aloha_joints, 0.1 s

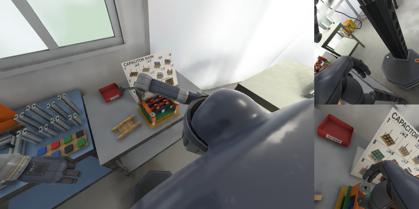R joints 62 59 -80 107 29 -88 58, 508 -290 130, 0 0 -100, 91 -41 0, 40, tips 15 20 124, 24 74 125, 6 75 125, -10 40 66, -22 39 60. L joints 56 71 -81 102 110 -99 -82, 339 168 162, 0 0 -100, 68 74 0, 40, tips 15 -19 124, 24 -74 125, 6 -74 126, -10 -40 66, -21 -39 60. Torso joints 631. Base. Head -43 51. Camera 89 -52 637, 46 -43 -78, -68 -73 0
[0.971, 1.242, -1.414, 1.783, 1.925, -1.732, -1.435, 0.42, 0.015, -0.019, 0.124, 0.024, -0.074, 0.125, 0.006, -0.074, 0.126, -0.010, -0.040, 0.066, -0.021, -0.039, 0.060, 1.087, 1.021, -1.400, 1.867, 0.510, -1.530, 1.006, 0.41, 0.015, 0.020, 0.124, 0.024, 0.074, 0.125, 0.006, 0.075, 0.125, -0.010, 0.040, 0.066, -0.022, 0.039, 0.060, 0.631, 0.000, 0.000, 0.000, -0.749, 0.888]

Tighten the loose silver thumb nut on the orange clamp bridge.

[0.972, 1.242, -1.414, 1.783, 1.925, -1.732, -1.435, 0.42, 0.015, -0.018, 0.124, 0.025, -0.074, 0.125, 0.006, -0.074, 0.125, -0.010, -0.040, 0.066, -0.021, -0.039, 0.059, 1.094, 1.021, -1.399, 1.870, 0.512, -1.530, 1.002, 0.42, 0.015, 0.019, 0.124, 0.024, 0.074, 0.125, 0.006, 0.074, 0.125, -0.010, 0.041, 0.066, -0.021, 0.039, 0.060, 0.631, 0.000, 0.000, 0.000, -0.749, 0.887]
